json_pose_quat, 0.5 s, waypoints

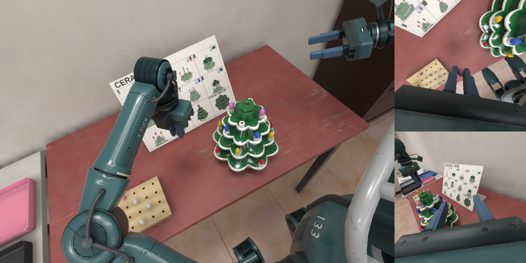R 484 -246 1112, 59 76 -26, 79 -61 0, 56. L 476 203 1043, -1 0 -100, -73 -69 1, 14. Base. Camera 128 231 1518, 56 -13 -82, -43 -89 -15
{"right": {"position": [0.484, -0.246, 1.112], "rotation": [0.267, -0.711, -0.351, -0.548], "gripper": 0.056}, "left": {"position": [0.476, 0.203, 1.043], "rotation": [0.001, 0.918, -0.396, -0.004], "gripper": 0.014}, "base": [0.000, 0.000, 0.000]}

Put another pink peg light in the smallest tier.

{"right": {"position": [0.484, -0.246, 1.111]}, "left": {"position": [0.490, 0.083, 1.111], "rotation": [0.001, 0.914, -0.405, -0.001], "gripper": 0.009}}
